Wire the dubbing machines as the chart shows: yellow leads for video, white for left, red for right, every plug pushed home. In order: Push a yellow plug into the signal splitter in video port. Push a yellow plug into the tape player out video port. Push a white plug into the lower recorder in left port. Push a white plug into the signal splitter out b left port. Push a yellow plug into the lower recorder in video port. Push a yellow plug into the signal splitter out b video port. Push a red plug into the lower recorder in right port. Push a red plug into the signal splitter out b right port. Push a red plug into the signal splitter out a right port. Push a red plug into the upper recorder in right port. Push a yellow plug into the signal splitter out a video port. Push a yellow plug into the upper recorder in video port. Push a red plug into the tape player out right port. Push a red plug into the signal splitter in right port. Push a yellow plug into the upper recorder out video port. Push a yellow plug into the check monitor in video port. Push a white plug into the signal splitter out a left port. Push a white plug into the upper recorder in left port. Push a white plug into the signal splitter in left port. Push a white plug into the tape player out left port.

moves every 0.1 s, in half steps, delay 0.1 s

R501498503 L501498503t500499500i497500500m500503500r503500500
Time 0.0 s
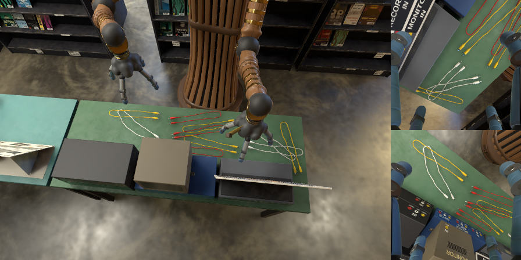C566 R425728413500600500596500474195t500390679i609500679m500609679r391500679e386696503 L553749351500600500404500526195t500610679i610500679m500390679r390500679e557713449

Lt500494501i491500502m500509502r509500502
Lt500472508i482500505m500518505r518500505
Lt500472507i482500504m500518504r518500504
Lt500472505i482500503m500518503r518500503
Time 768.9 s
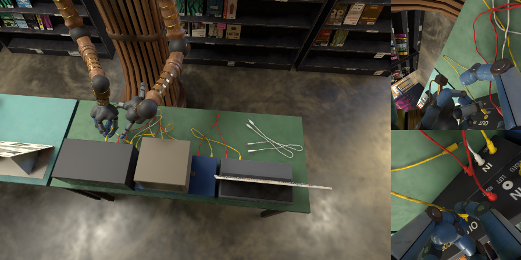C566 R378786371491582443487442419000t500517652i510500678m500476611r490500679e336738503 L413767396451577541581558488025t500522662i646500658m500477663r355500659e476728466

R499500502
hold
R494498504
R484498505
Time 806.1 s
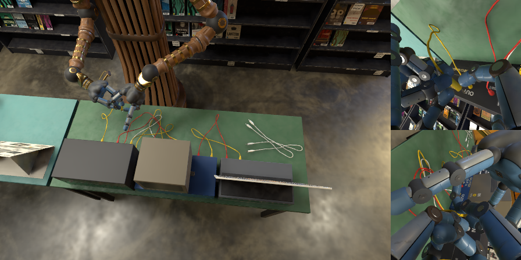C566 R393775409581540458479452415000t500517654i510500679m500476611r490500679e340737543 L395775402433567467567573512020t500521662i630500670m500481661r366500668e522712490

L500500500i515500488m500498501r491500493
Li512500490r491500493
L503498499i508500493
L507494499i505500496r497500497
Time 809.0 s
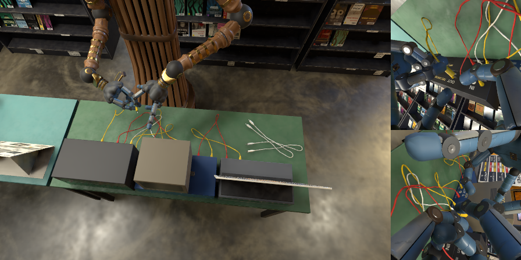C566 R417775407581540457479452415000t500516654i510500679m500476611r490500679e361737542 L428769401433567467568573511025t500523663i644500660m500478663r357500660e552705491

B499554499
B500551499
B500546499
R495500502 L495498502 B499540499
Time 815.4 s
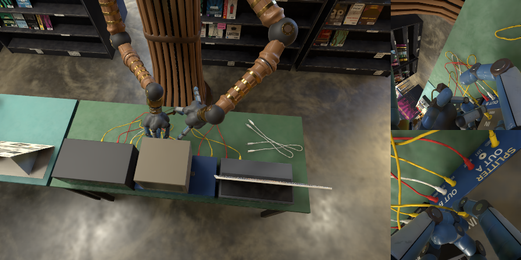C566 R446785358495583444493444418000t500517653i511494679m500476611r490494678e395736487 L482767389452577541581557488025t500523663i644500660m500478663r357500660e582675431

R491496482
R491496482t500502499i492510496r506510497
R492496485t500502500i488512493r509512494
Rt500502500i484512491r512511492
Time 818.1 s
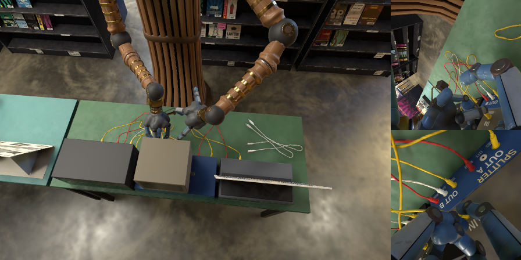C566 R446786359495582443493443418000t500517653i511503679m500476611r491503678e395736489 L482767389452577541581557488025t500523663i644500660m500478663r357500660e583674431

Ri484492490r516489490
Rt500502499i484492490r515493490
Rt500502499i505495500r495494500
Rt500502500i507500501r493496501
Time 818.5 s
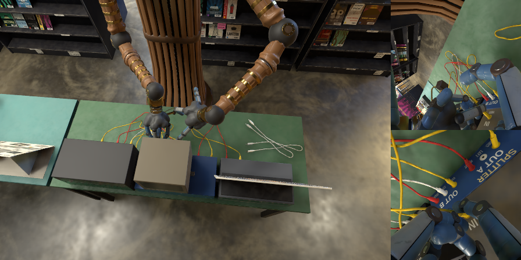C566 R446786359495582443493443418000t500517654i509495678m500476611r492496677e395736489 L482767389452577541581557488025t500523663i644500660m500478663r357500660e583674431

Rt500502500i507504501r493498501 L498498504
Rt500502498i508505501r492505501
Rt500504495i503504500r496506501
Rt500504494r498505501
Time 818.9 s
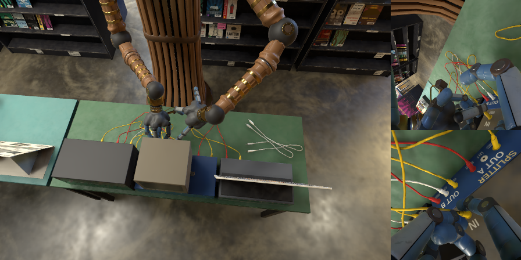C566 R446786361495582443493443418000t500515656i518499679m500476611r484496678e395737490 L482767389452577541581557488025t500523663i644500660m500478663r357500660e583675431

Rt500504495i499501500r500503501
Rt500503496r500502500
hold
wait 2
Rt500502499
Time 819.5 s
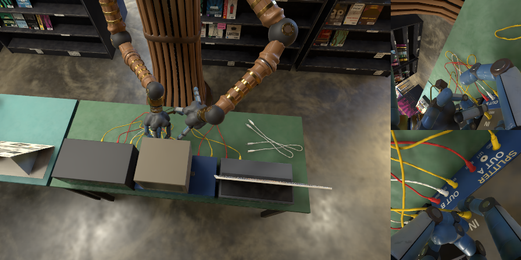C566 R446786361495582443493443418000t500517652i517500679m500476611r483500679e395737490 L482767389452577541581557488025t500523663i644500660m500478663r357500660e583675431

R499498502
Rt500502499
Rt500502499
Rt500502500
R498498504t500502500
R499494506
R498474521500498496500t500504495
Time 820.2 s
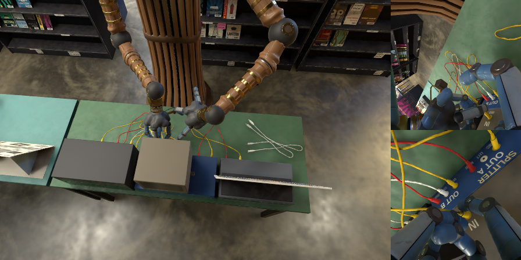C566 R447786361495582443493443418000t500515656i517500679m500476611r483500679e395737490 L482767389452577541581557488025t500523663i644500660m500478663r357500660e583675431

R496454540500496491500 L498498504e495496493
R479446563498494486500t500504494 L496498512498504499500
R462450580498490481500 L496498521497508501500
R447456588497490479500 L496498527496512500500
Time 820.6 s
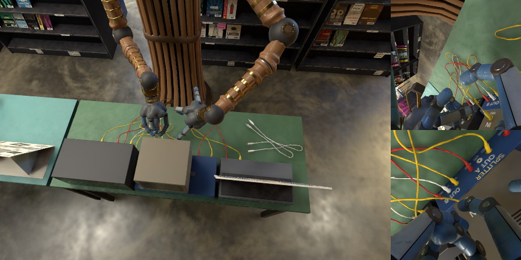C566 R444777371504582443492444418000t500517653i517500679m500476611r483500679e395738500 L482768390452577542581557486025t500523663i644500660m500478663r357500660e583674431

R440462589497490479500 L496498527494514499500
R433472585499490479500 L495500529493514501500
R427482580500488478500t500502498 L496500531493516501500
R426490577500486473500t500502499e528486583 L495500533493518501500e501492494
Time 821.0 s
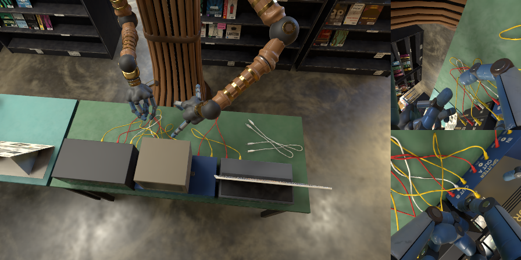C566 R431769390522579443489444418000t500517652i517500679m500476611r483500679e399739527 L481768396456579543578557474025t500523663i644500660m500478663r357500660e583674432

R425496574499484470500 L492498534493516501500
R425498574498484468500t500502500 L492498534493516501500
R425500574498484468500t500502500e494492539 L492498534493516501500
R420500574498484468500t500502500 L495498533494516499500
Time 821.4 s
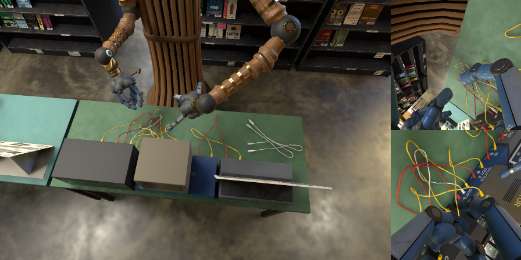C566 R416768406546571447487446417000t500516654i517500679m500476611r483500679e405735544 L480768403461581544573556461025t500523663i644500660m500478663r357500660e584672432

R416500574498484468500t500503498e474500512 L495498533494516499500
R411500572498484468500t500504495 L496498531493516501500
R410500569499482466500 L496496527495514502500
R413500562498482468500t500504494 L496498522496512500500
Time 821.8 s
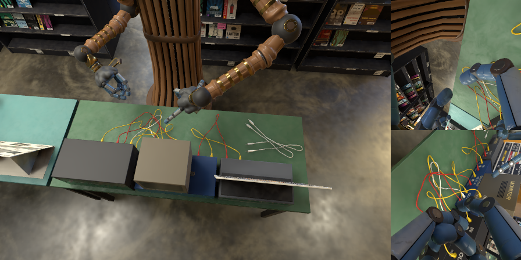C566 R399767422567557452484448416000t500516655i517500678m500476611r483500679e401735548 L479768410466583544568554450025t500523663i644500660m500478663r357500660e585671432

R421502555498484472500 L496500521496510500500e497492492
R436502544500488478500 L497500519497508501500
R451500531500490482500 L498500517498506499500
R473500518t500502498 L498498513498504499500
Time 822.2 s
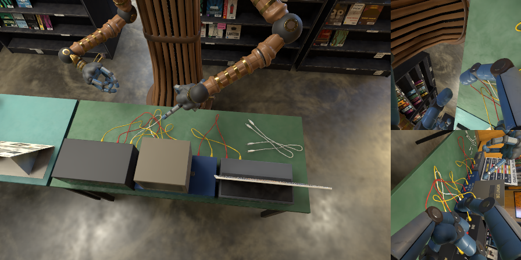C566 R383767433581542459482450415000t500517652i517500678m500476611r483500679e397737540 L479768414469585543564552444025t500523663i644500660m500478663r357500660e585670431

R490500506t500502499
hold
Rt500502499
Rt500502499
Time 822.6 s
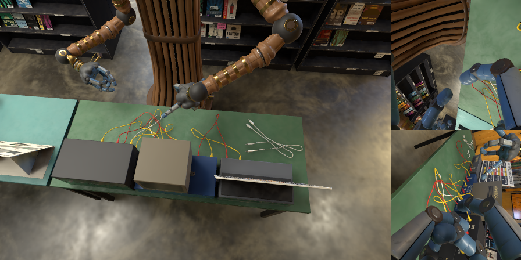C566 R381767434582540460483451415000t500517653i517500678m500476611r483500679e396738537 L479768415470585543563552443025t500523663i644500660m500478663r357500660e585669431

Rt500502500
R499500502t500502500
R499502502t500502498
Rt500504495
Rt500504494
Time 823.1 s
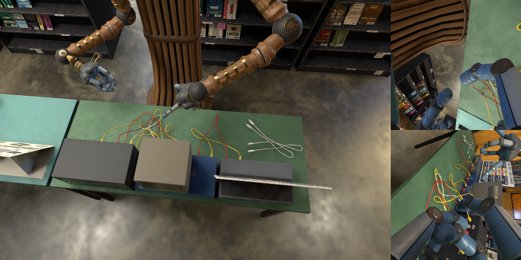C566 R381767434582540460483451415000t500515656i517500678m500476611r483500679e396738537 L479768415470585543563552443025t500523663i644500660m500478663r357500660e585669431

Rt500504495
Rt500503496
B500501500
B500505500
B500511500
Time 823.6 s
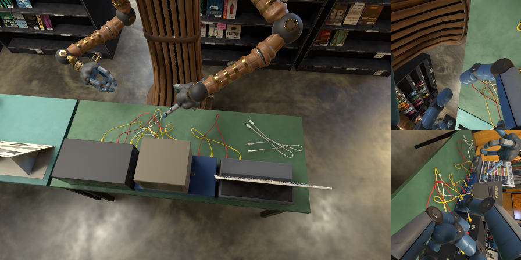C566 R382768434583540460483451415000t500517652i517500678m500476611r483500679e396738537 L479768415470585543563552443025t500523663i644500660m500478663r357500660e585669431

Rt500502499 B500518500
R506496501500500500500 B500524500
R506496501t500502499 L506500501 B500529500
Rt500502499 B500534500
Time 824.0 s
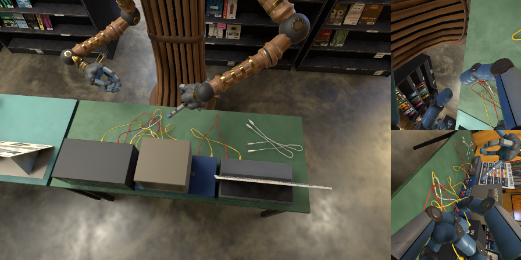C566 R390767433583540460483451415000t500517653i517500678m500476611r483500679e403738536 L487768414470585543564552443025t500523663i644500660m500478663r357500660e593669430

Rt500502500 B500540500
Rt500502500 B500545500
B500549500
Rt500504495 B500552500
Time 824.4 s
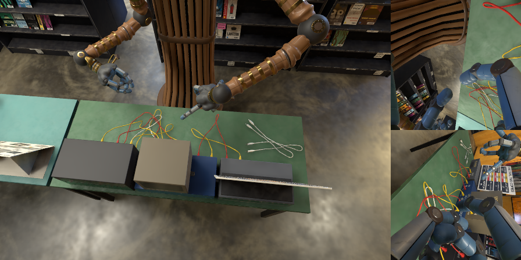C566 R408767432583540460483451415000t500515656i517500678m500476611r483500679e420738535 L506768412470585543564552443025t500523663i644500660m500478663r357500660e610669428

B501556500
Rt500504494 B501559500
B500561500
B500562500
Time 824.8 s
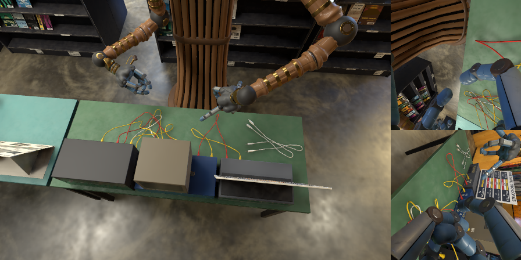C566 R434767429583540460483451415000t500517652i517500678m500476611r483500679e445738532 L531768409470585543563552443025t500523663i644500660m500478663r357500660e634669426

B500564499
B500565499
Rt500502499 B500565500
B500564501
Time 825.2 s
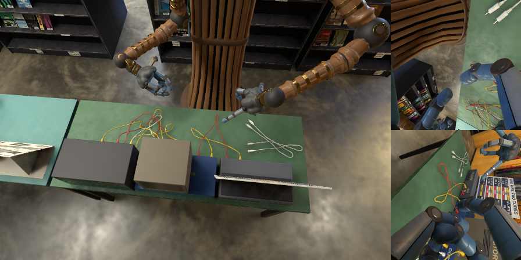C566 R462767426583540460482451415000t500517652i517500678m500476611r483500679e473738529 L559768407470585543563552443025t500523663i644500660m500478663r357500660e662670423

R499500502t500502499 B500563500
Rt500502499 B500561500
Rt500502500 B500559500
Rt500502500 B501556500
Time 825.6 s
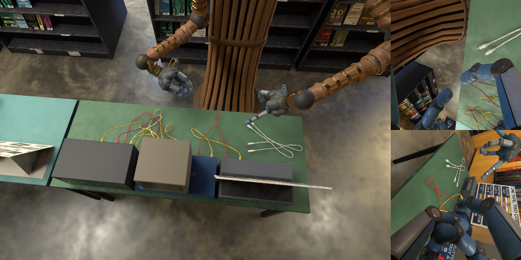C566 R490767424583540460483451415000t500516654i517500678m500475611r483500679e501738527 L587768404470585543563552443025t500523663i644500660m500478663r357500660e690670420

Rt500503498 B501552499
Rt500504495 B500548500
B500544500
Rt500504494 B500539500
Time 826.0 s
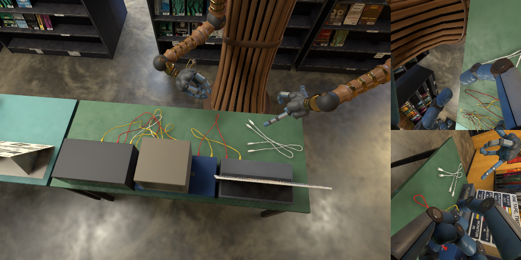C566 R512767421582540460483451415000t500516654i517500678m500476611r483500679e524738524 L610768401470585543563552443025t500523663i644500660m500478663r357500660e713670418

Rt500503496 B500534500
B500529500
B500523500
B500517500
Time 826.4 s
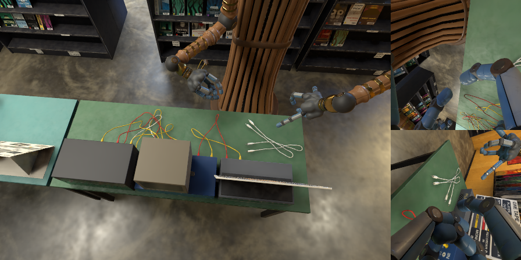C566 R527767420582540460483451415000t500517652i517500678m500476611r483500679e539738523 L624768400470585543563552443025t500523663i644500660m500478663r357500660e729670416

Rt500502498 B500511500
Rt500502499 B500505500
hold
Rt500502500
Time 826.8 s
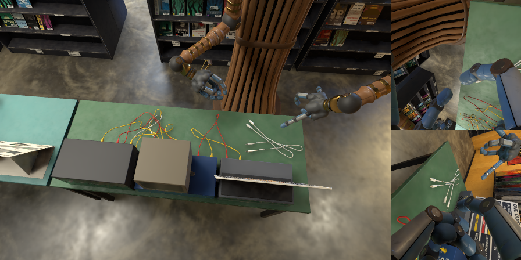C566 R530767420582540460483451415000t500517653i517500678m500476611r483500679e545738522 L628768400470585543563552443025t500523663i644500660m500478663r357500660e734670416

hold
Rt500502500
Rt500502498
Rt500504495
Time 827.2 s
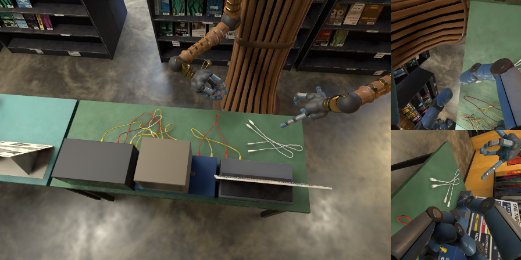C566 R530767420583540460482451415000t500515656i517500678m500476611r483500679e545738522 L627768400470585543563552443025t500523663i644500660m500478663r357500660e734670416

hold
Rt500504495
Rt500503496
hold
hold
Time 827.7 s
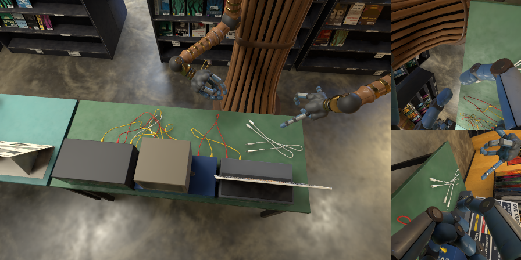C566 R530767420583540460483451415000t500517652i517500678m500476611r483500679e545738522 L628768400470585543563552443025t500523663i644500660m500478663r357500660e734670416

L495500502497504501500
Rt500502499 L489504499495508502500e488512496
L481508497494510504500
Rt500502499 L475510496491514504500e480526495
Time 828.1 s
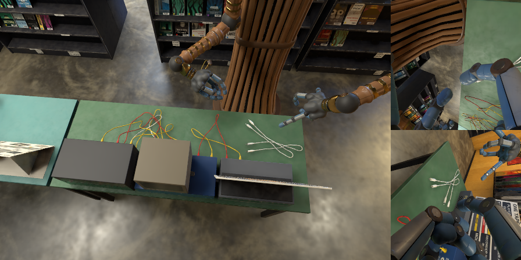C566 R530767420583540460483451415000t500517653i517500678m500476611r483500679e545738522 L626769399471586543560551439025t500523663i644500660m500478663r357500660e733670415

Rt500502499 L469512496489518504500e475532496
Rt500502500 L462514495487520504500e469536496
Rt500502500 L460516491486522506500e467538495
Rt500503498 L454520493483526507500e462544496
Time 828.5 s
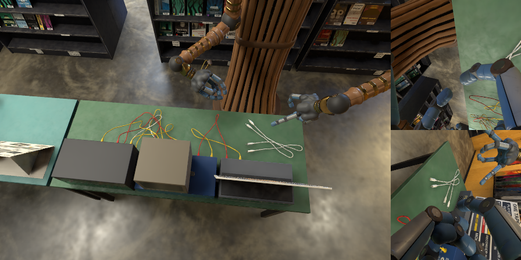C566 R530767420583540460483451415000t500516655i517500678m500476611r483500679e545738522 L619772397473588539549548427025t500523663i644500660m500478663r357500660e728677414

Rt500504495 L450520493480528508500e456548498
L446520491480530508500e453550501
Rt500504495 L444522492479530507500e447554503
Rt500503496 L440524495477530506500e445556508
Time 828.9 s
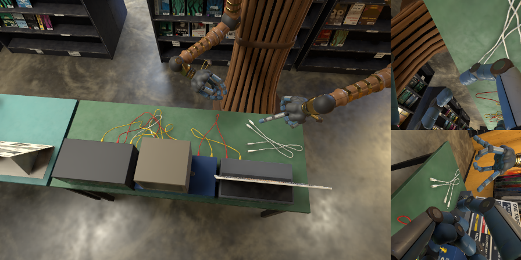C566 R530767420583540460483451415000t500517654i517500678m500476611r483500679e545738522 L608777395476591533528539412025t500523663i644500660m500478663r357500660e719687414

L439524496478532504500e441558511
L439524496478532504500e439558514
L440524499478532504500e439556519
Rt500502498 L443524503479530503500e439556523
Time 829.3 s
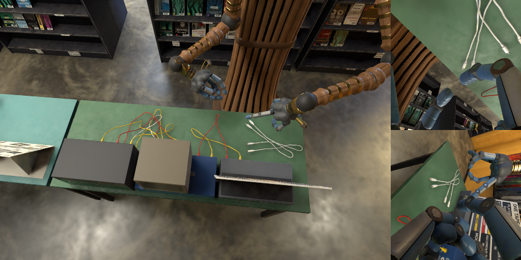C566 R530767420583540460482451415000t500517652i517500678m500476611r483500679e545738522 L595782393479595524503525403025t500523663i644500660m500478663r357500660e706700416

Rt500502499 L444524505479530501500e437554527
L446524509479530501500e439552532
Rt500502500 L452526512480528499500e442550536
L459526515481526497500e444548537
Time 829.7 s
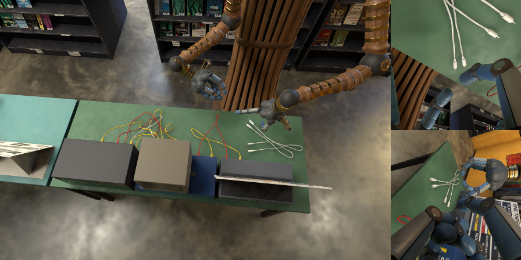C566 R530767420583540460482451415000t500517653i517500678m500476611r483500679e545738522 L583788394483597515480512403025t500523663i644500660m500478663r357500660e692711422

Rt500502500 L462524517484524496500e446544540
Rt500502498 L468522520485522495500e448540541
Rt500504495 L473522522487522494500e453536541
L477522524489520495500e457532541
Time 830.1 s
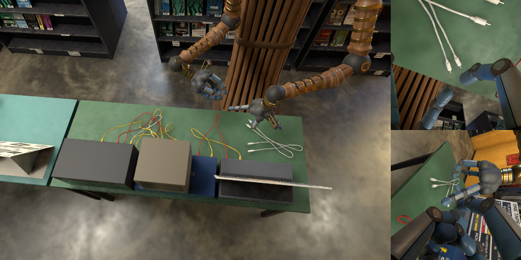C566 R530767420583540460482451415000t500515656i517500678m500476611r483500679e545738522 L575794397489599508462503407025t500523663i644500660m500478663r357500660e680721430

Rt500504495 L481520524490518493500e462528539
Rt500503496 L487520522490516493500e466524537
L491518522492514494500e471520535
L494514521494512495500e476518530
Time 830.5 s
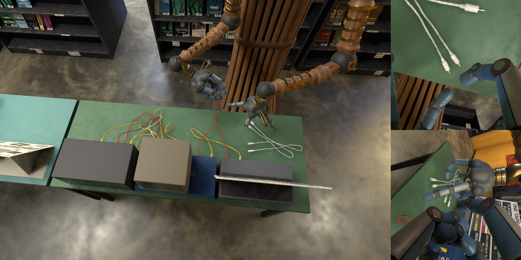C566 R530767420583540460482451415000t500517652i517500678m500476611r483500679e545738522 L571799401495600503450500413025t500523663i644500660m500478663r357500660e672727439

L495510520496510496500e479514525
Rt500502499 L497510519497508496500e483510521
L500508513497506496500e487508516
Rt500502499 L500504509497504496500
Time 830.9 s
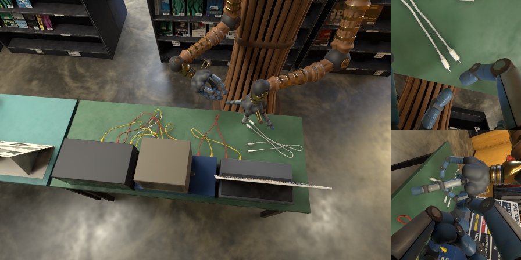C566 R530767420583540460482451415000t500517653i517500678m500476611r483500679e545738522 L570802405499600501444500417025t500523663i644500660m500478663r357500660e667730445

Rt500502499
Rt500502500
Rt500502500
Rt500503498
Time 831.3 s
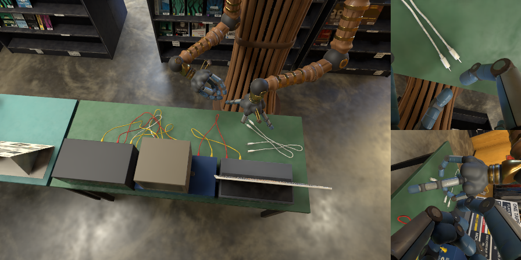C566 R530768420583540460482451415000t500516655i517500678m500476611r483500679e545738522 L570802406500600500442500418025t500523663i644500660m500478663r357500660e666731445

Rt500504495
hold
Rt500504495
Rt500503496 L505500503
hold
L504498502
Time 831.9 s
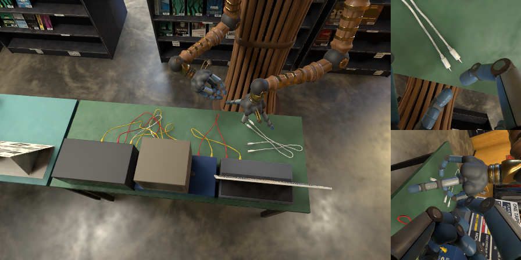C566 R530768420583540460482451415000t500517652i517500678m500476611r483500679e545738522 L570802406500600500443500418025t500523663i644500660m500478663r357500660e667731446

hold
Rt500502498
Rt500502499 L502500501
L506508501500504500500
Rt500502500 L513518500500508500500e505502507
L519528498500510500500
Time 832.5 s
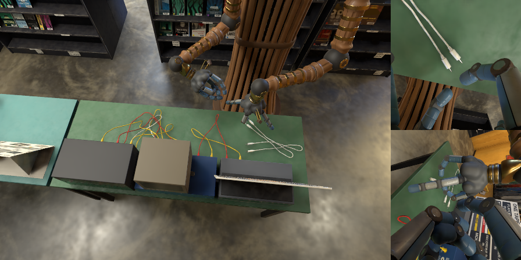C566 R530768420583540460482451415000t500517653i517500678m500476611r483500679e545738522 L571803406500600500441500419025t500523663i644500660m500478663r357500660e667731446

Rt500502500 L523536498500512500500
Rt500502498 L524536496500514500500
Rt500504495 L524536496500514500500
L514532498
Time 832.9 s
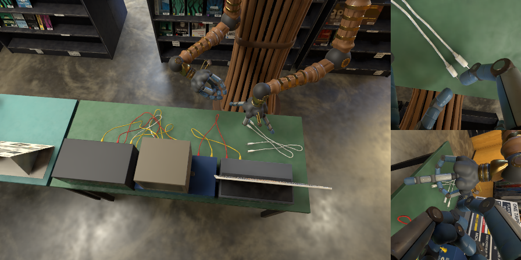C566 R530767420583540460482451415000t500515656i517500678m500476611r483500679e545738522 L575810405500600500434500425025t500523663i644500660m500478663r357500660e670731447

Rt500504495 L504526500499502502500
L504518506
L509508509
L511502510500500500500
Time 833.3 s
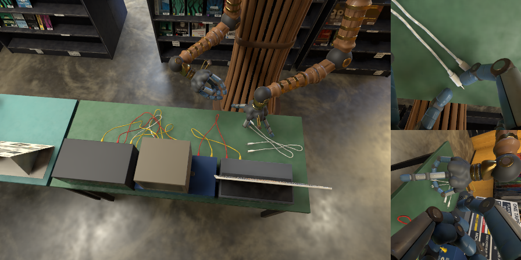C566 R530767420583540460482451415000t500517652i517500678m500476611r483500679e545738522 L577816405500600500431500427025t500523663i644500660m500478663r357500660e671731448

L512504508
Rt500502498 L511504510
Rt500502499 L511504510e511496496
L510506512e513492487
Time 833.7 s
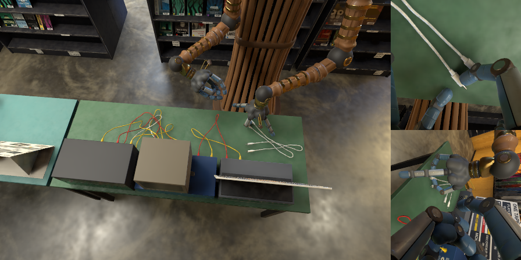C566 R530767420583540460482451415000t500517652i517500678m500476611r483500679e545738522 L579817406500600500431500427025t500522662i644500660m500478663r357500660e673732449

Rt500502499 L510506512e513492484
Rt500502500 L509508509t500501501
L504510504
hold
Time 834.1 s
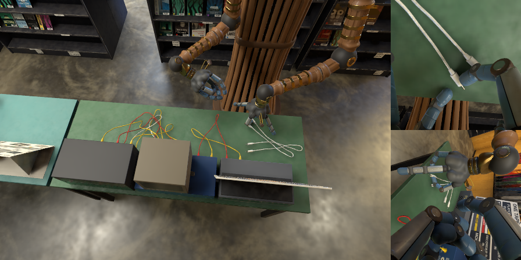C566 R530767420583540460482451415000t500516655i517500678m500476611r483500679e545738522 L580818408499600499431498427024t500522662i644500660m500478663r357500660e676731448

Rt500504495 Lt500502502
Lt500503503
Rt500504494
hold
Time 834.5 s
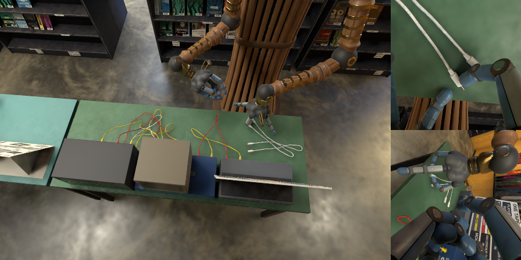C566 R530767420583540460482451415000t500516654i517500678m500476611r483500679e545738522 L580818408498600499431498427024t500521661i644500660m500478663r357500660e677731448

Lt500503503
Lt500497502i502500498m500505500r497500497
Lt500491501m500510500
Rt500502499 Lt500499499m500503498r497500498
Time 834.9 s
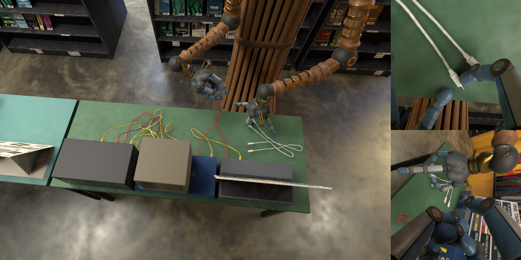C566 R530767420583540460482451415000t500517652i517500678m500476611r483500679e545738522 L580818408498600499431498427022t500520662i643500660m500478663r357500660e677731448

L504508502t500497498i499500500m500507495r500500499
Rt500502499 Lt500495497i496500503m500511493r504500503
Rt500502499 Lt500494498i493500505m500512494r508500506
Rt500502500 Li494500504m500509496r508500506
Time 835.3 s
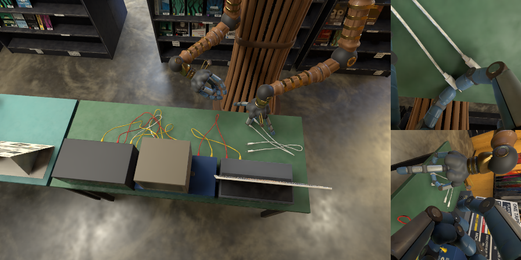C566 R530767420583540460482451415000t500517653i517500678m500476611r483500679e545738522 L581819408499600499431499427006t500513659i638500664m500487659r358500661e676731448

Rt500502500 Li494500504r508500506
Rt500502498 L501504503i495500504r508500505
Rt500504495 Li495500503r508500505
Rt500504494 Lr508500505
